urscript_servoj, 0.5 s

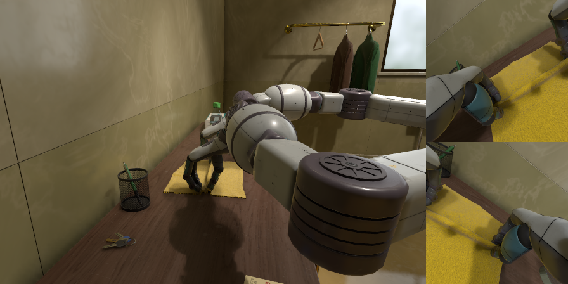R joints 131 -11 -91 56 -101 54 -155, 830 417 30, 3 3 -100, 67 74 4, 0, tips 22 42 154, 32 61 155, 7 61 153. L joints -30 94 70 117 55 -84 80, 661 565 21, 3 1 -100, -67 -74 -2, 17, tips 22 -38 152, 29 -75 155, 6 -76 153. Torso joints 278. Camera 22 978 387, 79 -55 -28, -57 -82 0
servoj([2.2788, -0.1980, -1.5909, 0.9794, -1.7563, 0.9489, -2.7135]) # right
rq_move(255) # right
set_thumb([0.022, 0.042, 0.154]) # right
set_index([0.032, 0.061, 0.155]) # right
set_middle([0.007, 0.061, 0.153]) # right
servoj([-0.5202, 1.6391, 1.2138, 2.0452, 0.9664, -1.4715, 1.3972]) # left
rq_move(218) # left
set_thumb([0.022, -0.038, 0.152]) # left
set_index([0.029, -0.075, 0.155]) # left
set_middle([0.006, -0.076, 0.153]) # left
set_torso([0.278])

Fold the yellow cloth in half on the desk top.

servoj([2.2843, -0.2013, -1.5851, 0.9711, -1.7496, 0.9542, -2.7215]) # right
set_thumb([0.024, 0.073, 0.142]) # right
set_index([0.028, 0.041, 0.146]) # right
set_middle([0.007, 0.055, 0.150]) # right
servoj([-0.5240, 1.6385, 1.2099, 2.0456, 0.9607, -1.4676, 1.3996]) # left
rq_move(159) # left
set_thumb([0.021, -0.024, 0.153]) # left
set_index([0.030, -0.091, 0.153]) # left
set_middle([0.007, -0.094, 0.154]) # left
